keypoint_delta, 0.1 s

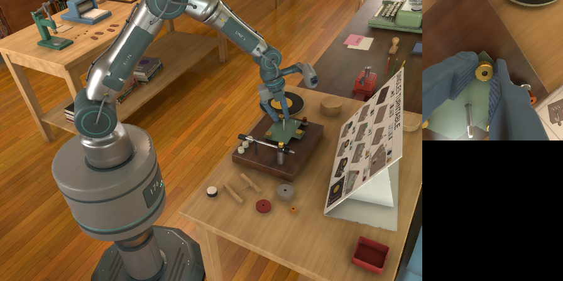R 179 806 1085, 24 97 1, 97 -24 6, 19. Base. Camera 876, -7 63 77, 99 10 0

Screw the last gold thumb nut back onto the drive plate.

R501501508504498490489500464 B500500500
